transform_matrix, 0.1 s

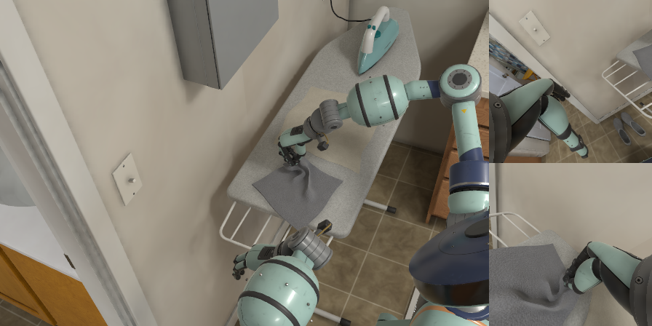R 563 -386 932, 1 -2 -100, 99 16 0, 0, tips 15 39 124, 21 45 123, 8 51 127, -13 47 121. L 426 52 1062, 0 0 -100, -100 0 0, 96, tips 15 12 123, 21 -106 124, 4 -106 125, -13 -107 122. Camera 117 577 2097, 36 -57 -74, -89 -45 -8
right matrix: -0.155 0.988 0.005 0.563 0.988 0.155 -0.016 -0.386 -0.016 0.003 -1.000 0.932; gripper: 0.000; thumb: 0.015 0.039 0.124; index: 0.021 0.045 0.123; middle: 0.008 0.051 0.127; ring: -0.013 0.047 0.121
left matrix: 0.000 -1.000 -0.001 0.426 -1.000 0.000 0.001 0.052 -0.001 0.001 -1.000 1.062; gripper: 0.096; thumb: 0.015 0.012 0.123; index: 0.021 -0.106 0.124; middle: 0.004 -0.106 0.125; ring: -0.013 -0.107 0.122

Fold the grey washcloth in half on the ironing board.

right matrix: -0.300 0.954 0.007 0.546 0.954 0.300 -0.014 -0.383 -0.016 0.003 -1.000 0.930; thumb: 0.018 0.068 0.109; index: 0.018 0.029 0.116; middle: 0.005 0.039 0.120
left matrix: 0.000 -1.000 0.000 0.426 -1.000 0.000 0.001 0.051 -0.001 0.000 -1.000 1.062
